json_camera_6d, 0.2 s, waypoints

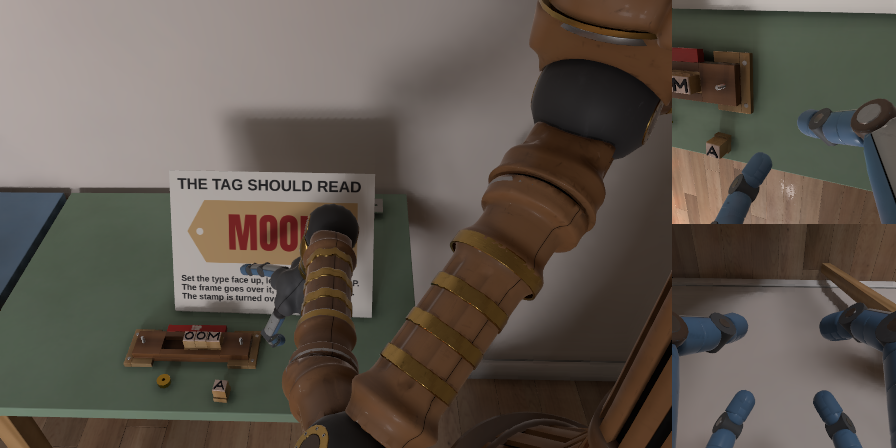R 471 -46 1360, -9 67 74, -70 -57 43, 90, tips 0 -55 179, 54 0 179, 0 55 179, -54 0 179. L -79 194 1095, -26 65 71, 70 -38 60, 40, tips 0 30 178, 146 0 157, 0 -30 179, -143 0 160. Base. Camera 973, -3 -75 -66
{"right": {"position": [0.471, -0.046, 1.360], "rotation": [-0.706, 0.482, -0.518, -0.702, -0.568, 0.428], "gripper": 0.090, "thumb": [0.000, -0.055, 0.179], "index": [0.054, 0.000, 0.179], "middle": [0.000, 0.055, 0.179], "ring": [-0.054, 0.000, 0.179]}, "left": {"position": [-0.079, 0.194, 1.095], "rotation": [-0.663, -0.657, 0.361, 0.703, -0.379, 0.602], "gripper": 0.040, "thumb": [0.000, 0.030, 0.178], "index": [0.146, 0.000, 0.157], "middle": [0.000, -0.030, 0.179], "ring": [-0.143, 0.000, 0.160]}, "base": [0.000, 0.000, 0.000]}

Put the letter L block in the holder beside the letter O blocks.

{"right": {"position": [0.472, -0.046, 1.360], "rotation": [-0.706, 0.483, -0.518, -0.702, -0.569, 0.428], "gripper": 0.090, "thumb": [0.000, -0.055, 0.179], "index": [0.055, 0.000, 0.179], "middle": [0.000, 0.055, 0.179], "ring": [-0.055, 0.000, 0.179]}, "left": {"position": [-0.021, 0.202, 1.087], "rotation": [-0.501, -0.695, 0.517, 0.843, -0.257, 0.472], "gripper": 0.041, "thumb": [0.000, 0.030, 0.178], "index": [0.146, 0.000, 0.157], "middle": [0.000, -0.031, 0.179], "ring": [-0.147, 0.000, 0.156]}, "base": [0.000, 0.000, 0.000]}
